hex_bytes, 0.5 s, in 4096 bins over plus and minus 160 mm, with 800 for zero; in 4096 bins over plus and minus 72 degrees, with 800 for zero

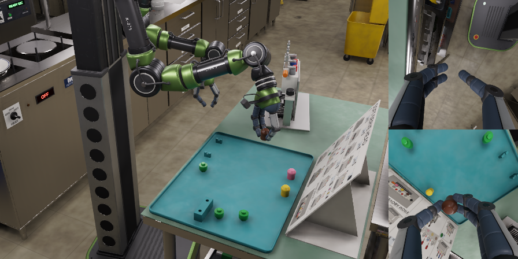R 212 690 1135, -1 100 1, -46 -1 89, 15, tips 0 -24 144, 12 7 146, -12 8 146. L 60 862 1662, 19 98 -4, -96 19 20, 20, tips 0 19 145, 12 -18 147, -12 -18 147. Base. Camera 1772, 0 51 86, 100 0 0

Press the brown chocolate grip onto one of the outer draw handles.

3F3C276098188026ACFFE800800800800800800800800800800800800800800800D5B800800800800800800800800800800800800
